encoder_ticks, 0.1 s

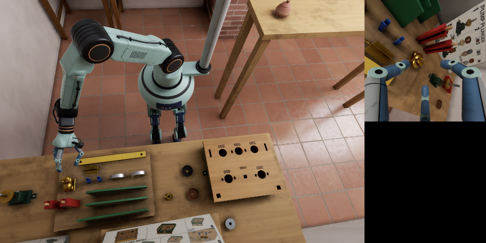R joints 64 42 107 -73 -43 90, 387 -496 952, 77 -21 -60, 14 -86 49, 72, tips 0 -44 147, 38 22 146, -38 22 146. Torso joints 303. Base. Camera 659 -75 1870, -42 12 -90, 14 99 7
2779,2530,3261,1223,1558,3067,72,0,-44,147,38,22,146,-38,22,146,303,0,0,2048

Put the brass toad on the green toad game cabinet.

2814,2621,3146,1076,1468,3149,72,0,-44,147,38,22,146,-38,22,146,303,0,0,2048
